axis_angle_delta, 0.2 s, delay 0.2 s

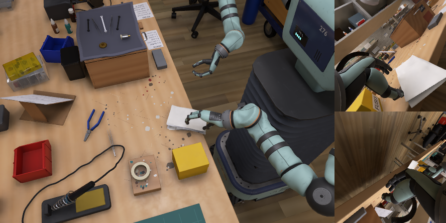R 350 -251 778, 89 -34 -31, 21 90 -37, 15, tips 12 26 105, 18 54 105, 3 53 106. L 443 27 803, 39 -22 -89, -79 42 -45, 56, tips 13 -5 104, 18 -74 105, 4 -73 105. Camera 669 472 1602, -14 -55 -83, -96 27 -1

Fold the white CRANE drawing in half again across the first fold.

right position: 0.0 0.0 0.0; thumb: 0.0 -0.1 0.0; index: 0.0 0.0 0.0; middle: 0.0 -0.1 0.0
left position: -0.1 0.0 -2.0; rotation: 0.02 0.09 1.00 0.5; gripper: 5.6; thumb: 0.0 0.0 -0.1; middle: 0.1 0.0 0.0
